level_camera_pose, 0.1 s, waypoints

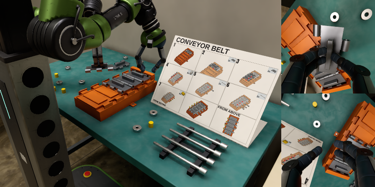R 30 357 819, -13 99 -3, -99 -13 11, 24, tips 0 -21 145, 12 20 147, -12 20 147. L -184 398 966, 5 98 -20, -11 21 97, 6, tips 0 13 144, 12 -10 146, -12 -10 146. Base. Camera 1379, 0 50 87, 100 0 0
R508589455487599497401487511024t500500500i500500500m500500500 L454599491505598480489521597006t500500500i500500500m500500500 B500500500

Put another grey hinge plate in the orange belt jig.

R513587452487599497403488521024t500499500 L464603466490598485555518581000t500481491i500516493m500516493
